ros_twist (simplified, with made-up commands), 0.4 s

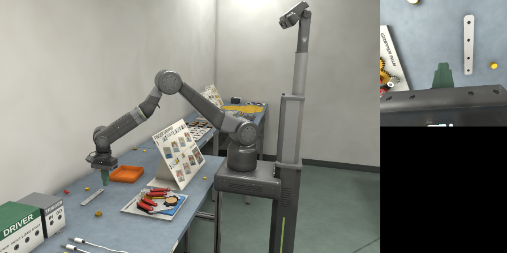R 624 314 81, 0 0 -100, 100 1 0, 0. Base. Camera -121 1335 644, 31 -92 -24, -95 -32 0

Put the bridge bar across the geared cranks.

twist: {linear: {x: 0.048, y: 0.010, z: 0.059}, angular: {x: 0.00, y: 0.00, z: 0.03}}
gripper: {position: 0.040}
cmd_vel: {linear: {x: 0.000, y: 0.000}, angular: {z: 0.000}}
